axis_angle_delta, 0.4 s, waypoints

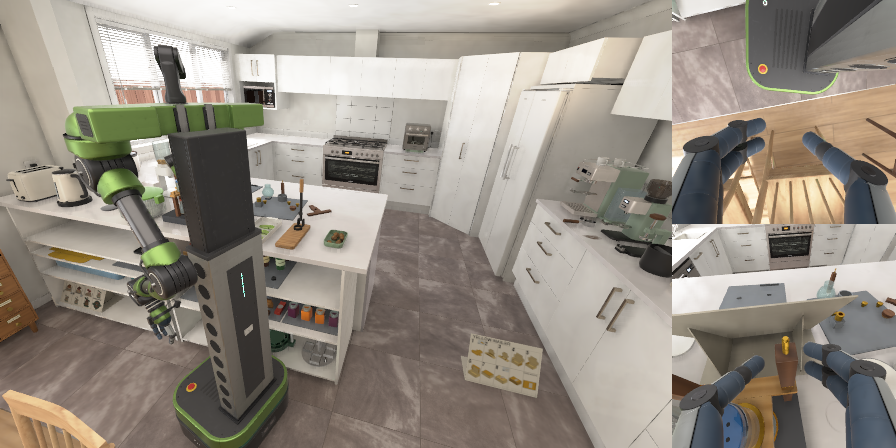R 622 -397 1172, 15 -80 -58, -98 -22 5, 42, tips 0 -30 145, 12 29 147, -12 30 147. L 37 219 762, 0 0 -100, -100 0 0, 40, tips 0 29 145, 12 -28 146, -12 -28 146. Base. Camera -915 584 1675, 44 -78 -44, -86 -51 4

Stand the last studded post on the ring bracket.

right position: 0.0 -0.2 5.6; gripper: 5.0; thumb: 0.0 -0.4 0.0; index: 0.0 0.4 0.0; middle: 0.0 0.3 0.0
left position: 0.0 0.0 0.0; gripper: 4.0; thumb: 0.0 0.0 0.0; index: 0.0 0.1 0.0; middle: 0.0 0.1 0.0
base: 0.0 0.0 0.0
